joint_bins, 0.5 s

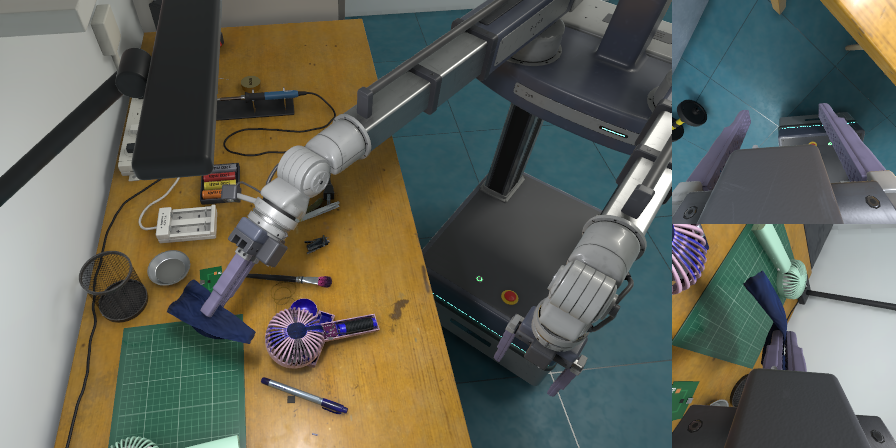R joints 5 130 142 5 -31 -96, 925 -232 891, 86 -3 -51, 51 -2 86, 3. L joints 0 91 122 0 -90 0, 663 170 773, 0 0 -100, 0 -100 0, 80. Torso joints 523. Camera 1103 146 1559, -48 -39 -78, -63 78 -1

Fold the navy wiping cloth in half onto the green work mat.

135 158 158 146 114 106 0 128 128 128 128 128 128 255 128
